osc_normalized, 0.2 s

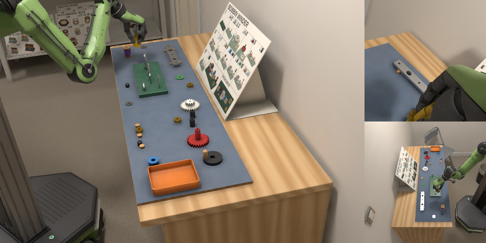R 498 -255 134, 0 0 -100, 90 -43 0, 7, tips 15 34 124, 24 57 125, 6 55 125, -10 43 56. Base. Camera -603 -1436 780, 63 55 -55, 63 -78 -6

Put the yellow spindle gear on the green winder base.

[0.019, -0.075, 0.052, -0.012, -0.005, -0.085, 1.00, 0.000, 0.000, 0.000, 0.000, 0.000, 0.000, 0.000, 0.000, 0.000, 0.000, 0.000, 0.000, 0.000, 0.000, 0.000]
